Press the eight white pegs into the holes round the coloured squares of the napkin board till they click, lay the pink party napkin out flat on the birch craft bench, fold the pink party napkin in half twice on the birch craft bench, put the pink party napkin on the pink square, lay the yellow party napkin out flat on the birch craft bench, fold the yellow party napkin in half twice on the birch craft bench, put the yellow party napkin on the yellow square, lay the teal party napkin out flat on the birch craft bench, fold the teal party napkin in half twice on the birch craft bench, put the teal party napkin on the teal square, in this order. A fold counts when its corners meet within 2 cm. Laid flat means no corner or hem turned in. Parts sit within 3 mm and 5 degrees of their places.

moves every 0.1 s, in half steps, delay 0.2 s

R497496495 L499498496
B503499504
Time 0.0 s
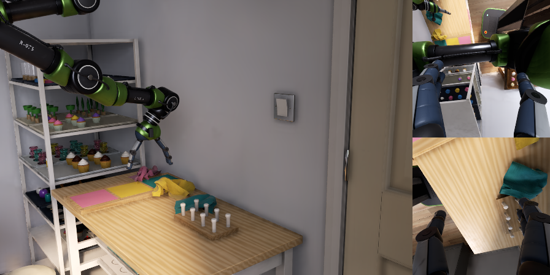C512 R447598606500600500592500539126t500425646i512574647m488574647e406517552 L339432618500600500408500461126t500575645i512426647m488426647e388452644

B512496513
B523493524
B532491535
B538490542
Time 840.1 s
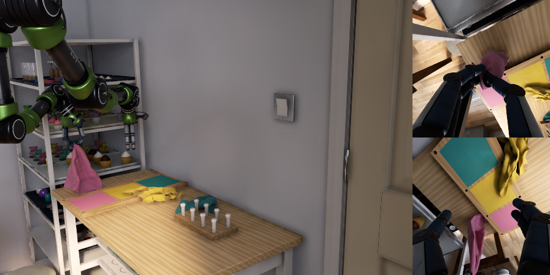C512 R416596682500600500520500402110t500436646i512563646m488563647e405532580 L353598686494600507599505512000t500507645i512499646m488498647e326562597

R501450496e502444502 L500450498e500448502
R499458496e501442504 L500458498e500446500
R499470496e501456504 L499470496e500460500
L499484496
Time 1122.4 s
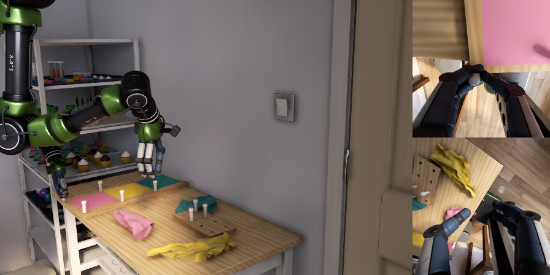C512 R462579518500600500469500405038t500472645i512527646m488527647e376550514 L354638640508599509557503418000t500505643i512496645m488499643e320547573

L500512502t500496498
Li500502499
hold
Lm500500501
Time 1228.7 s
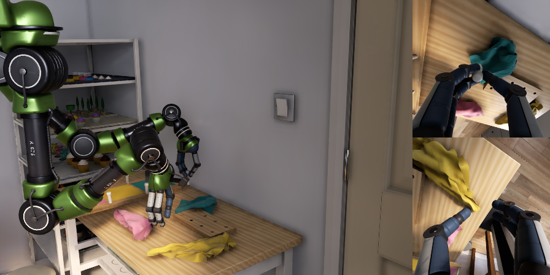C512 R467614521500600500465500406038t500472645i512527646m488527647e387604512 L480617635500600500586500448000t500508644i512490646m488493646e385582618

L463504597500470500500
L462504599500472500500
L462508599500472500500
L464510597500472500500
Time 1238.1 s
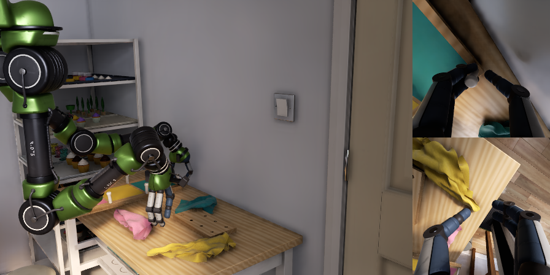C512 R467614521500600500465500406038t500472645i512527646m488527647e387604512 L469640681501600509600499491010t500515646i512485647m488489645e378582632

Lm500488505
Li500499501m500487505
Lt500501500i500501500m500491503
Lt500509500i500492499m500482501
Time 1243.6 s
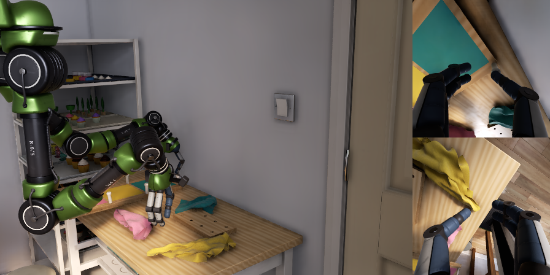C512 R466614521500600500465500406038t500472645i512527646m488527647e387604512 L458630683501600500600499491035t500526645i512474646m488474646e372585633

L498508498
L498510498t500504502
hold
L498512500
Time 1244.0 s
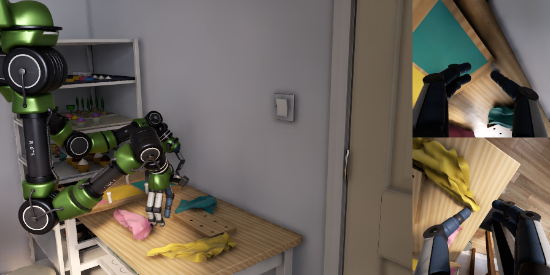C512 R466614521500600500465500406038t500472645i512527646m488527647e387604512 L459630683501600500600499491034t500526645i512474646m488474646e372585633

L498514500
L498514500t500503501
L498514500
L496514499
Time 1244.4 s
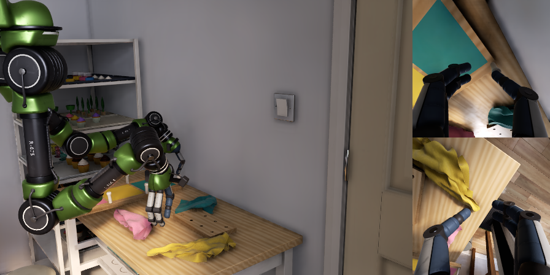C512 R466614521500600500465500406038t500472645i512527646m488527647e387604512 L459630683502600500600498491036t500528646i512474646m488474646e372585633

hold
hold
L494514499
hold
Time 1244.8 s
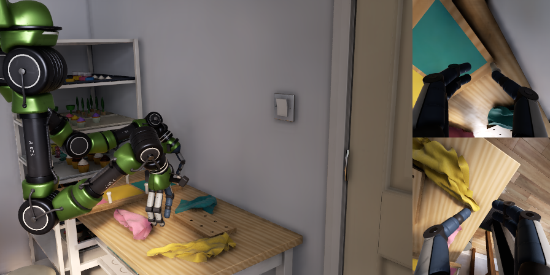C512 R466614521500600500465500406038t500472645i512527646m488527647e387604512 L459630683502600500600498491036t500528646i512474646m488474646e372585634

L493514496t500502500
L493512496
L493512496
Lt500501501
L495508497
L495506497
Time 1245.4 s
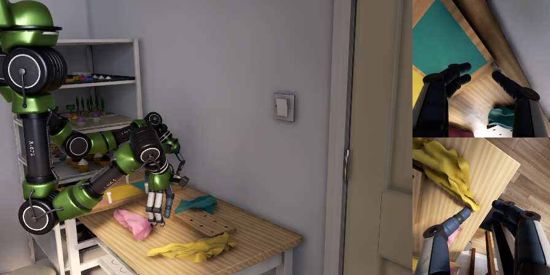C512 R466614521500600500465500406038t500472645i512527646m488527647e388604512 L459631683502600500600498491037t500528645i512474646m488474646e372585633

L495502497t500500501
L496496497
L496484497
L498474498
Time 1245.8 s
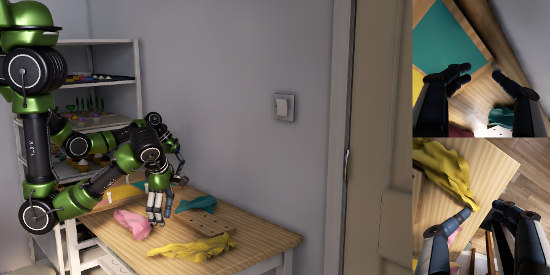C512 R466614521500600500465500406038t500472645i512527646m488527647e387604512 L459630683502600500600498491037t500529646i512474646m488474646e371585633

L500472498t500499500
Lt500499499
hold
hold
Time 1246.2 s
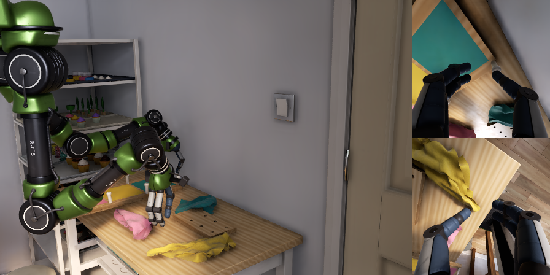C512 R467614521500600500465500406038t500472645i512527646m488527647e387604512 L459628683501600500600499491037t500528646i512474646m488474646e372585633

hold
L491488486500504500500
L484476468500508500500
L478464449500512500500
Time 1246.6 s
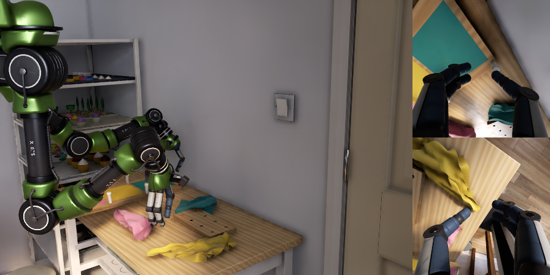C512 R466614521500600500465500406038t500472645i512527646m488527647e387604512 L459627682501600500600499491036t500527645i512474646m488474646e372585633

L472456435500514500500
L467454428500518502500
L462456425500518502500
L456462426504520501500
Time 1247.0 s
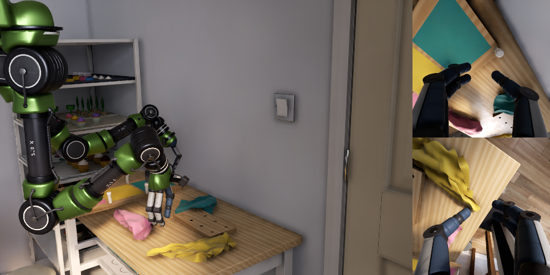C512 R466614521500600500465500406038t500472645i512527646m488527647e387604512 L455621674501600500599499484036t500527645i512474646m488474646e370588630

L448468424506522499500
L441478425508524500500
L437486428509524498500
L437490428509524498500
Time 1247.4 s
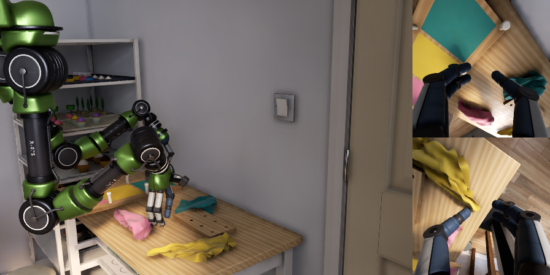C512 R467614521500600500465500406038t500472645i512527646m488527647e387604512 L448615662501600503596500472036t500527645i512474646m488474646e364593624

L435490428509524498500
L435490428509524498500
L434490430510524500500
L443492440508520500500
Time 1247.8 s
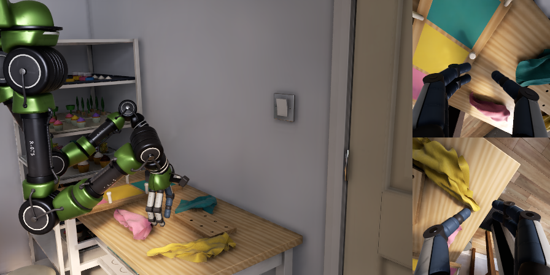C512 R466614521500600500465500406038t500472645i512527646m488527647e387604512 L438613650504600508591500459036t500527645i512474646m488474646e355598616

L454492452506516499500
L471496470
hold
hold
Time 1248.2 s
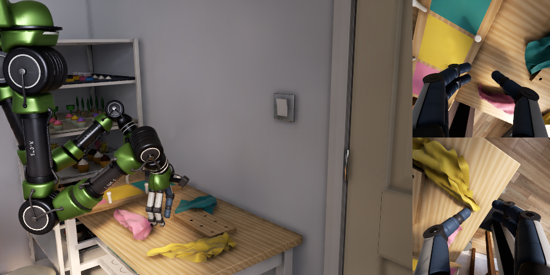C512 R466614521500600500465500406038t500472645i512527646m488527647e388604512 L429611640506599513586502449036t500527645i512474646m488474646e346601609

hold
L498498500
hold
L488500498502502500500
L471506492504506499500
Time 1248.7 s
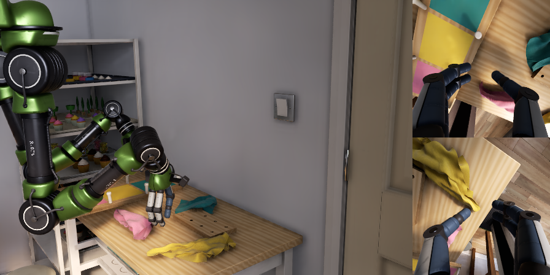C512 R467614521500600500465500406038t500472645i512527646m488527647e388604512 L428611639506599513586502448036t500527645i512474646m488474646e345602608

L445512487506510499500
L422518481508512500500
L409522478510514500500
L403526477511516498500
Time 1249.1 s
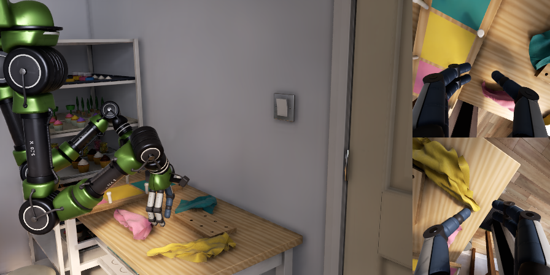C512 R467614521500600500465500406038t500472645i512527646m488527647e388604512 L424612638506599515584503446036t500527645i512474646m488474646e341603607

L403528477511518498500
L403528475511518498500
L411536476510516500500
L420548482510512500500
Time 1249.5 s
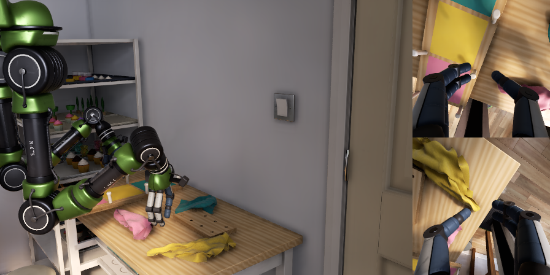C512 R466614521500600500465500406038t500472645i512527646m488527647e388604512 L409616634509598520579505439036t500527645i512474646m488474646e324604598

L441566490508510500500
L465582499
L487586504502502500500
L496576507
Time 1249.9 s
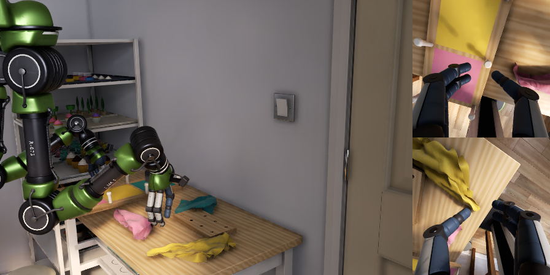C512 R466614521500600500465500406038t500472645i512527646m488527647e388604512 L396624631511596524574509433036t500527645i512474646m488474646e308601589

L499554506
L499530504
hold
hold
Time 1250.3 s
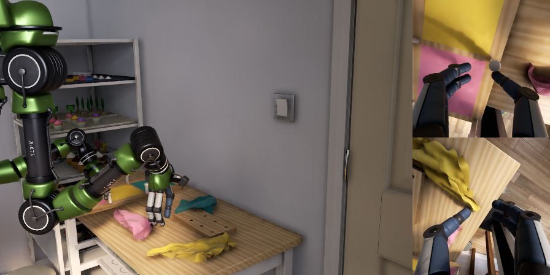C512 R466614521500600500465500406038t500472645i512527646m488527647e388604512 L394637632511596525573509432036t500527645i512474646m488474646e304600585

hold
hold
L502502500
L504506503
L507508505
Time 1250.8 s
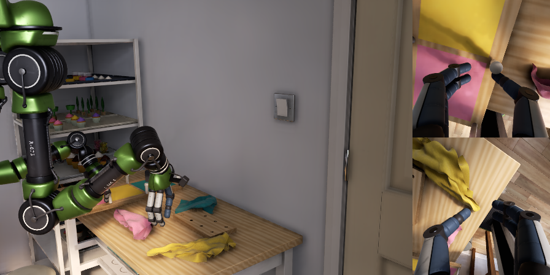C512 R466614521500600500465500406038t500472645i512527646m488527647e388604512 L394639632511596525573509432036t500527645i512474646m488474646e304600585

L507508507
L507504507
L504502509
L504500509
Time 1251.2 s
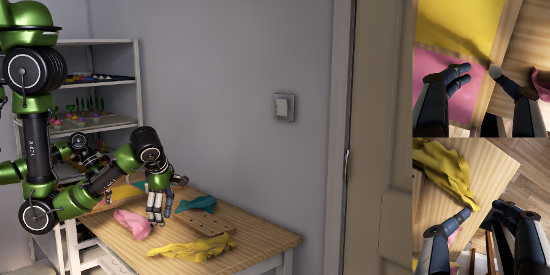C512 R466614521500600500465500406038t500472645i512527646m488527647e388604512 L396640633511596525573509432036t500527645i512474646m488474646e305600586

L506500511
L506500513
L506500513t500499500
L505500515
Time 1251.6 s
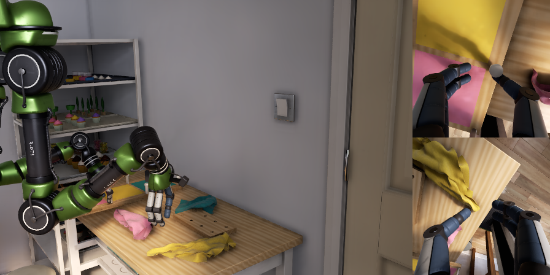C512 R466614521500600500465500406038t500472645i512527646m488527647e388604512 L396640634511596525573509432037t500528645i512474646m488474646e306601586

L507500518
L507502518t500498500
L507502518t500497500
L507502518
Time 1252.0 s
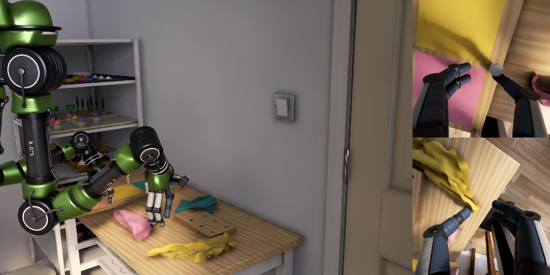C512 R466614521500600500465500406038t500472645i512527646m488527647e388604512 L397640636511596525573509432037t500529645i512474646m488474646e308601587

L507502516
L506500513t500496500
hold
hold
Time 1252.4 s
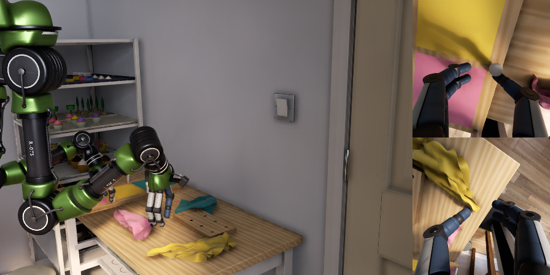C512 R466614521500600500465500406038t500472645i512527646m488527647e388604512 L398640637511596524572509432037t500529645i512474646m488474646e310602588

Lt500496500
hold
L501502506t500496500
L502502509
L504502513
L505502515
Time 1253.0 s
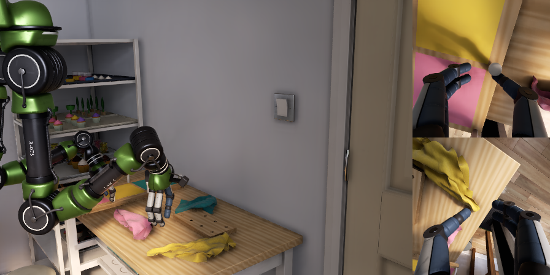C512 R466614521500600500465500406038t500472645i512527646m488527647e388604512 L398640638511596525573509432036t500528646i512474646m488474646e310602588

L507502518t500496499
L507502518
L506500520
L504500519
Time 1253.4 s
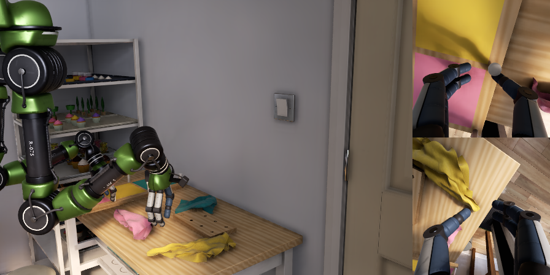C512 R466614521500600500465500406038t500472645i512527646m488527647e388604512 L399640639511596524573509432036t500527646i512474646m488474646e311602588

L504498519
L505498517
L505498517
L507498518
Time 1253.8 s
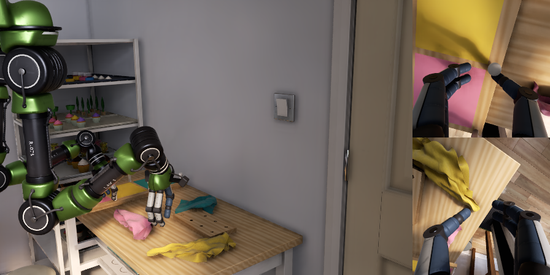C512 R466614521500600500465500406038t500472645i512527646m488527647e388604512 L400640641511596524572509432036t500527646i512474646m488474646e313602589

L507498518
L507498518
L505500517
hold
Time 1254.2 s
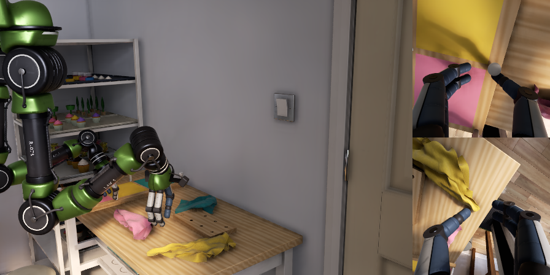C512 R466614521500600500465500406038t500472645i512527646m488527647e388604512 L400640643511596525573509432036t500527646i512474646m488474646e315603590

Lt500497499
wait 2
L498498500
L495494495
L494484489
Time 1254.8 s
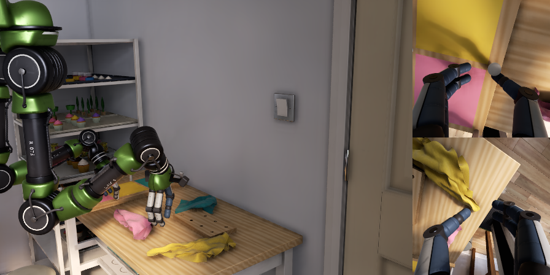C512 R466614521500600500465500406038t500472645i512527646m488527647e388604512 L401640644511596525573509432036t500527645i512474646m488474646e316603591

L493474486
L493478486t500499500
Lt500502500
hold
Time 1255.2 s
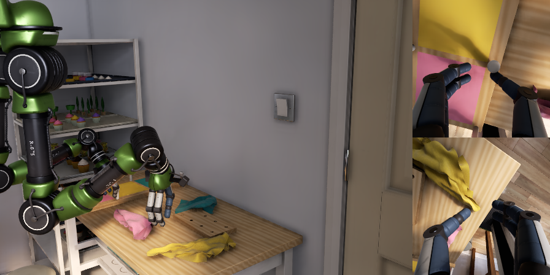C512 R467614521500600500465500406038t500472645i512527646m488527647e388604512 L400638643511596525573509432033t500524645i512474646m488474646e315603590

L498498500
hold
hold
L498488498496500501500
L497476495491500504500
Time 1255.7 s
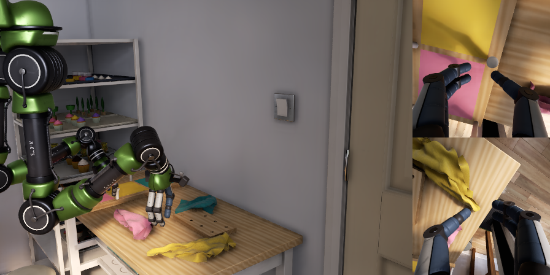C512 R466614521500600500465500406038t500472645i512527646m488527647e388604512 L400636642511596525573509432035t500526645i512474646m488474646e314603590

L497462495487500506500
L496456497482500509500
L500460508478500510500
L504466521475500511500
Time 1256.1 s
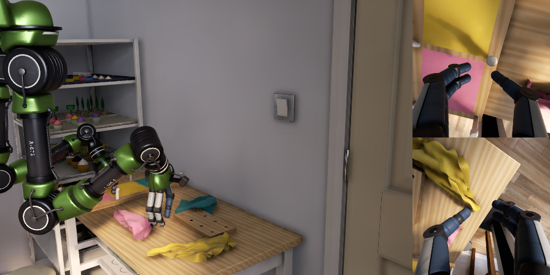C512 R466614521500600500465500406038t500472645i512527646m488527647e388604512 L400633642509597521573508432035t500526645i512474646m488474646e316603592

L509480536475500511500
L511490545478500510500
L510500541484500507500
L508504530489500504500
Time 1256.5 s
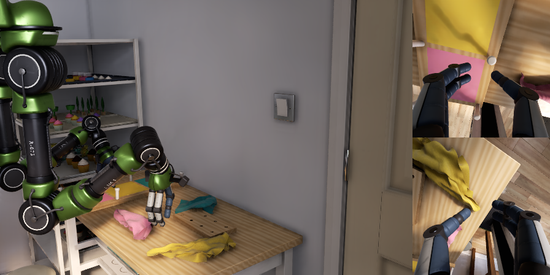C512 R466614521500600500465500406038t500472645i512527646m488527647e388604512 L400628644504600508573503431035t500526645i512474646m488474646e326604599

L503504517495500503500
L501502506
hold
hold
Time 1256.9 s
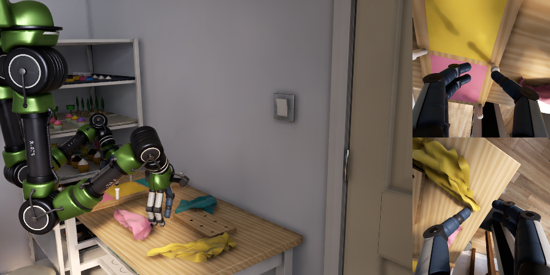C512 R466614521500600500465500406038t500472645i512527646m488527647e388604512 L402628650500600500573500431035t500526645i512474646m488474646e332604605

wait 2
L498502498
L499504496
L497506495
hold
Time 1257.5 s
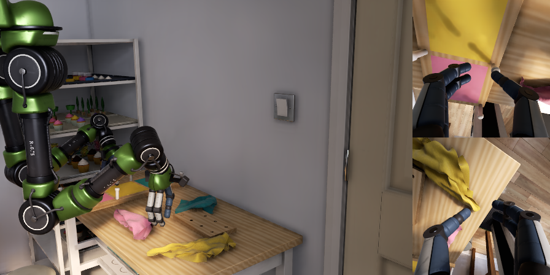C512 R466614521500600500465500406038t500472645i512527646m488527647e388604512 L402628650500600500573500431035t500526645i512474646m488474646e332604605

L498504500
L498504500
L498504500
L498504498
